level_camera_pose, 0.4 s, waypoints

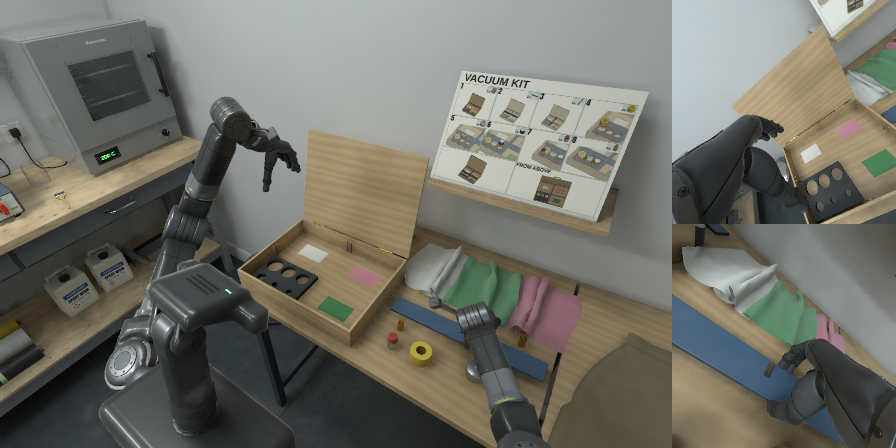R 324 877 623, 1 100 2, 59 -2 81, 50, tips 15 12 124, 23 78 125, 6 77 125, -10 43 56, -22 42 51. L -170 481 848, 0 100 0, -58 0 -81, 96, tips 15 12 123, 21 -106 124, 4 -106 125, -13 -107 122, -28 -104 102. Base. Camera 903, -3 60 80, 100 6 0
R581719406501600502559498581050t500500500i500500500m500500500r500500500l500500500 L457620462500600500442500419096t500500500i500500500m500500500r500500500l500500500 B500500500

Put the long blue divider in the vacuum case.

R581718406500600500559500581036t503533493i499486498m500483495
